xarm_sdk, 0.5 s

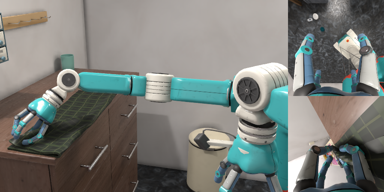R 712 -600 832, 76 11 -64, -50 73 -46, 28, tips 0 -21 123, 21 0 123, 0 21 124, -21 0 123. L 418 -27 886, 0 0 -100, 0 -100 0, 126, tips 0 73 123, 73 0 123, 0 -73 123, -73 0 123. Camera 807 260 1249, -48 -80 -35, -86 51 0
right.set_servo_cartesian([712.1, -600.3, 832.2, -144.1, 37.5, -121.8])
right.set_gripper_position(188)
right.move_thumb(0.0, -20.8, 123.3)
right.move_index(20.5, 0.0, 123.2)
right.move_middle(0.0, 20.5, 123.5)
right.move_ring(-20.7, 0.0, 123.2)
left.set_servo_cartesian([418.0, -26.9, 886.3, -179.9, 0.2, 0.0])
left.set_gripper_position(850)
left.move_thumb(0.0, 72.7, 123.1)
left.move_index(72.8, 0.0, 123.1)
left.move_middle(0.0, -72.8, 123.1)
left.move_ring(-72.8, 0.0, 123.1)

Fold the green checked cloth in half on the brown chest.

right.set_servo_cartesian([713.7, -601.1, 845.0, -143.9, 37.5, -121.8])
right.set_gripper_position(279)
right.move_thumb(0.0, -27.9, 123.0)
right.move_index(27.2, 0.0, 123.0)
right.move_middle(0.0, 27.0, 123.5)
right.move_ring(-27.6, 0.0, 123.0)
left.set_servo_cartesian([417.9, -26.9, 886.3, -179.9, 0.2, 0.0])
